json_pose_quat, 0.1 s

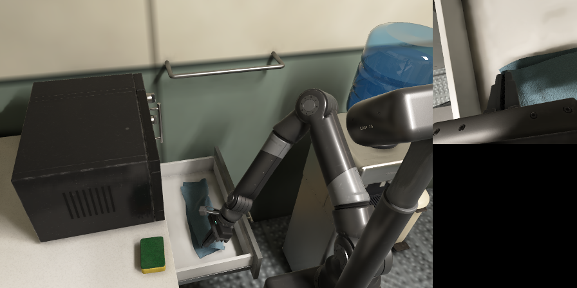R 376 338 694, -2 50 -87, 100 3 0, 4. Camera -358 540 1824, 73 -22 -65, -25 -97 4
{"arm": {"position": [0.376, 0.338, 0.694], "rotation": [0.187, -0.673, -0.693, -0.179], "gripper": 0.004}}

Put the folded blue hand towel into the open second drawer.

{"arm": {"position": [0.391, 0.346, 0.686], "gripper": 0.005}}
